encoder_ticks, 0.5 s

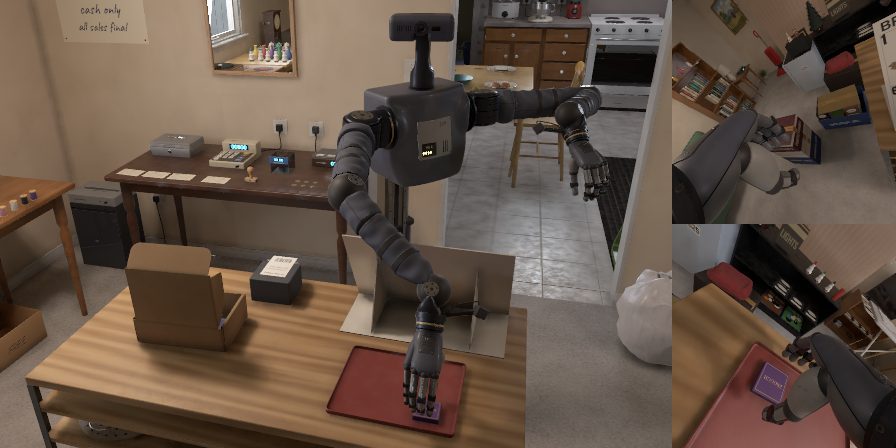R joints 81 41 -114 57 58 -51 86, 680 -445 53, 0 0 -100, 69 -73 0, 79, tips 15 0 125, 21 93 125, 5 94 125, -13 94 122, -27 92 108. L joints 93 66 -85 129 62 -65 52, 499 196 305, 14 -4 -99, -94 31 -14, 41, tips 15 -19 124, 21 -75 125, 4 -75 125, -12 -76 122, -28 -77 109. Torso joints 820. Base. Camera 1455 -1109 945, -78 45 -43, 51 86 -3
2971,2517,753,2698,2704,1472,3031,79,15,0,125,21,93,125,5,94,125,-13,94,122,-27,92,108,3112,2796,1081,3515,2756,1311,2636,41,15,-19,124,21,-75,125,4,-75,125,-12,-76,122,-28,-77,109,820,0,0,2048

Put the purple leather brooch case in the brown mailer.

2932,2483,732,2638,2710,1520,3045,71,15,3,125,21,91,125,4,91,125,-13,91,122,-28,93,108,3113,2796,1082,3515,2758,1311,2636,41,15,-19,124,21,-75,125,4,-75,125,-12,-76,121,-27,-78,109,820,0,0,2048
